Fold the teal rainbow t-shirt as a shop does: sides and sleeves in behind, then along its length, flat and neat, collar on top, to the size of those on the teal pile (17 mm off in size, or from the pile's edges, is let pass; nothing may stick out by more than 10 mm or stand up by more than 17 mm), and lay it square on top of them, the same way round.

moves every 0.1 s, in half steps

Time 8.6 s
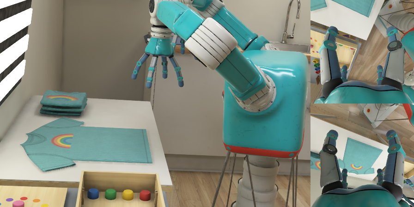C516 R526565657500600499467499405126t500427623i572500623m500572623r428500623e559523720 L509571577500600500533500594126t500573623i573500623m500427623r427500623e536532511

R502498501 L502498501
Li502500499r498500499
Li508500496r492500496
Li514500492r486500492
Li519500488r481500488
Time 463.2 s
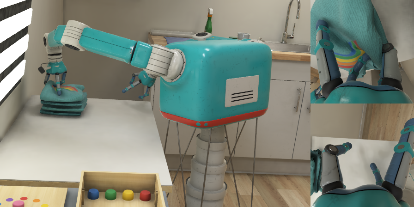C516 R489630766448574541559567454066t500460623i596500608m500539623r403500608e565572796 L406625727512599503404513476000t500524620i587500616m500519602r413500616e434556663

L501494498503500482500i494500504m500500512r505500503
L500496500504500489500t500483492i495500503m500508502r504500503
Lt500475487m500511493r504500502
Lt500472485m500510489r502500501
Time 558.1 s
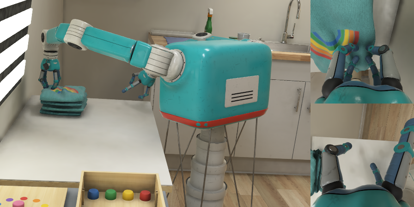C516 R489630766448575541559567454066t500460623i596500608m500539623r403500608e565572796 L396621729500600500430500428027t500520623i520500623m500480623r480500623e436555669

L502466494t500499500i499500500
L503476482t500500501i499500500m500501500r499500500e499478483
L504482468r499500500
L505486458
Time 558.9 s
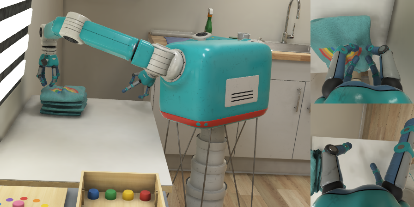C516 R489630766448575541559567454066t500460623i596500608m500539623r403500608e565572796 L397616715500600500430500428026t500520624i520500623m500480623r480500623e434548654

L503512463
L503520476
L503524490
L501524498
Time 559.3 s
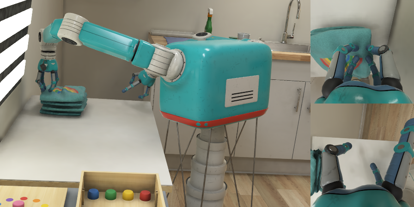C516 R489630766448575541559567454066t500460623i596500608m500539623r403500608e565572796 L398620710500600500430500428026t500520624i520500623m500480623r480500623e433549649

L502520501
L503512499
L503508499
L503506499
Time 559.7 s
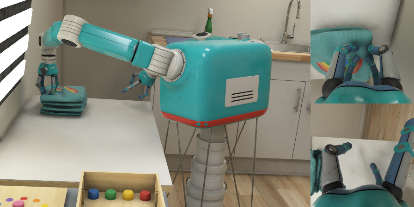C516 R489630766448574541559567454066t500460623i596500608m500539623r403500608e565572796 L398624711500600500430500428026t500520624i520500623m500481623r480500623e433551650

L503504499
L503504499m500499501
L503504499i501500500
hold
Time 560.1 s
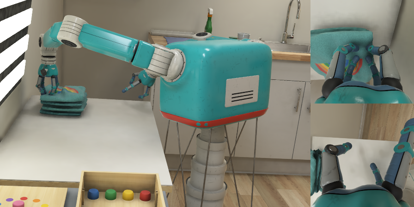C516 R489630766448574541559567454066t500460623i596500608m500539623r403500608e565572796 L398625711500600500431500428025t500520623i519500623m500481623r480500623e433551650

L503504499
Lm500498500
Lt500500499
hold
Li502500500m500498501
hold
Lm500498501
Lt500501501r501500500
L501490498t500498499i496500499m500504499r506500498
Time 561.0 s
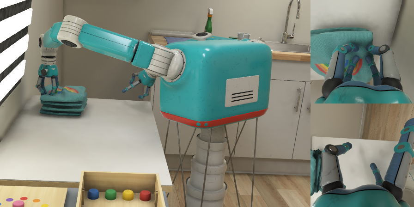C516 R489630766448574541559567454066t500460623i596500608m500539623r403500608e565572796 L398625711500600500431500428026t500520623i520500622m500481623r480500623e433551650

L501472498t500494497i491500496m500509496r511500495
L503462499t500493497i490500496m500510496
L503462499t500496499i494500498m500506498r505500498
L505470506t500500501i499500500m500501500r500500501
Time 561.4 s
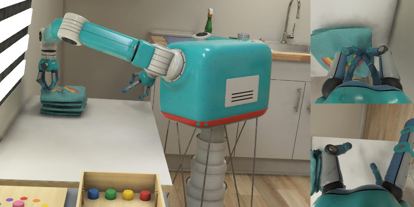C516 R489630766448574541559567454066t500460623i596500608m500539623r403500608e565572796 L398618710500600500430500428011t500514620i511500619m500489619r490500619e433549649

L510478514t500506503i509500504m500491504r490500504
L520484523
L526488529
L528492532
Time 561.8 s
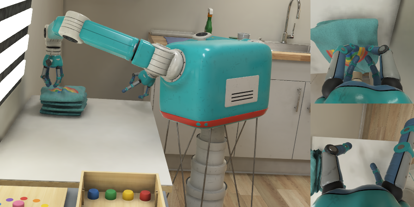C516 R489630766448574541559567454066t500460623i596500608m500539623r403500608e565572796 L402616715500600500430500428024t500519623i519500623m500482623r481500622e434547651

L528496532
L526498531
L525500529
L523504528
